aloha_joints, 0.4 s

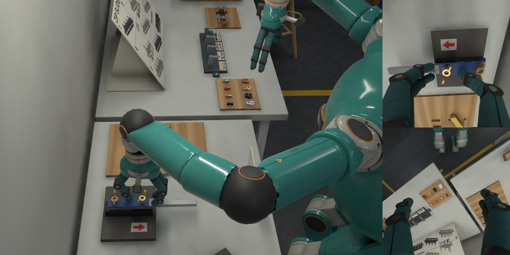R joints 126 50 -50 113 116 -111 10, 368 -53 242, 0 0 -100, 0 100 0, 126, tips 0 -75 146, 12 74 147, -12 74 147. L joints 137 100 -115 102 -75 78 49, 480 426 72, 0 0 -100, 91 42 0, 45, tips 0 32 145, 12 -31 146, -12 -30 147. Torso joints 363. Camera 79 996 971, 32 -65 -69, -88 -47 3
[2.398, 1.746, -2.009, 1.784, -1.305, 1.356, 0.861, 0.36, 0.000, 0.032, 0.145, 0.012, -0.031, 0.146, -0.012, -0.030, 0.147, 2.202, 0.871, -0.878, 1.980, 2.026, -1.935, 0.171, 1.00, 0.000, -0.075, 0.146, 0.012, 0.074, 0.147, -0.012, 0.074, 0.147, 0.363]

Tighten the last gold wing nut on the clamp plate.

[2.387, 1.746, -1.995, 1.786, -1.309, 1.359, 1.750, 0.36, 0.000, 0.032, 0.145, 0.012, -0.031, 0.146, -0.012, -0.030, 0.147, 2.202, 0.871, -0.878, 1.980, 2.026, -1.935, 0.171, 1.00, 0.000, -0.075, 0.146, 0.012, 0.074, 0.147, -0.012, 0.074, 0.147, 0.363]
